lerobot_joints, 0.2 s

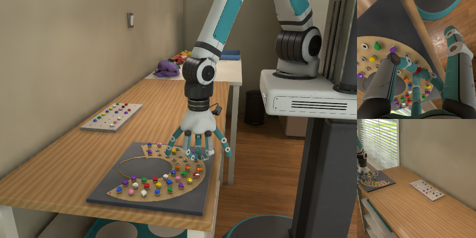R joints -46 27 124 1 29 -51, 353 309 45, -1 0 -100, -11 99 0, 8, tips 0 -12 132, 90 -29 145, 7 10 132, -7 9 132, -89 -29 145. Torso joints 672. Base. Camera 257 1076 444, 18 -92 -34, -98 -19 -1
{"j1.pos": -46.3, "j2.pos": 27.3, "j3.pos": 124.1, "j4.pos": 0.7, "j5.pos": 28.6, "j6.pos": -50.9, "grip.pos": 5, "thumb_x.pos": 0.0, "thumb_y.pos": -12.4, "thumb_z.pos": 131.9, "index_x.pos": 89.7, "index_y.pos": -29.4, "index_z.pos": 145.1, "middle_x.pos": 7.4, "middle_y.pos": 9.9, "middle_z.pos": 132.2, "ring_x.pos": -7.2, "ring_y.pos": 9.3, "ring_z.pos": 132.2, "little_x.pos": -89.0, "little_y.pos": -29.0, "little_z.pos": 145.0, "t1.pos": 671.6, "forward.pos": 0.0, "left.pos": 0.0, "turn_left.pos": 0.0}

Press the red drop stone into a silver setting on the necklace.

{"j1.pos": -46.3, "j2.pos": 27.8, "j3.pos": 124.0, "j4.pos": 0.7, "j5.pos": 28.2, "j6.pos": -50.9, "grip.pos": 0, "thumb_x.pos": 0.0, "thumb_y.pos": -6.4, "thumb_z.pos": 127.3, "index_x.pos": 89.3, "index_y.pos": -29.4, "index_z.pos": 145.2, "middle_x.pos": 2.9, "middle_y.pos": 5.4, "middle_z.pos": 128.2, "ring_x.pos": -3.0, "ring_y.pos": 4.3, "ring_z.pos": 128.2, "little_x.pos": -89.3, "little_y.pos": -28.6, "little_z.pos": 145.1, "t1.pos": 671.5, "forward.pos": -0.1, "left.pos": 0.0, "turn_left.pos": 0.0}
